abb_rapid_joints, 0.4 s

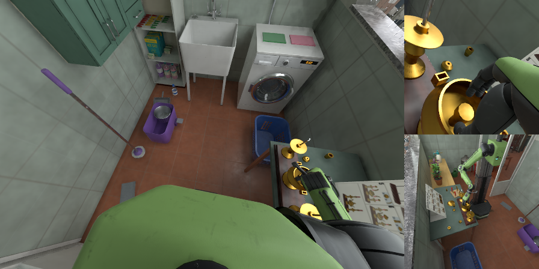R joints -25 45 105 -66 83, 340 -465 186, 3 -5 -100, 53 -85 6, 51, tips 21 19 121, 24 79 126, 8 90 125, -10 40 66. Torso joints 849. Base. Camera 113 12 886, 47 9 -88, 18 -98 0
MoveAbsJ [-24.5,44.8,105.5,-66.5,82.6], vmax, fine, tool0;
g_MoveTo 50.9;
Set_thumb [21.2,18.7,121.1];
Set_index [24.0,79.4,125.6];
Set_middle [8.0,89.8,125.3];
Set_ring [-9.9,40.3,66.0];
Set_torso [849.4];
Set_base [0.0,0.0,0.0];

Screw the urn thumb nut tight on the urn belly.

MoveAbsJ [-27.9,48.1,105.4,-58.5,74.0], vmax, fine, tool0;
g_MoveTo 64.8;
Set_thumb [17.2,3.9,121.2];
Set_index [23.9,79.8,125.5];
Set_middle [6.2,86.9,126.5];
Set_ring [-9.9,40.4,66.4];
Set_base [0.1,0.0,0.0];
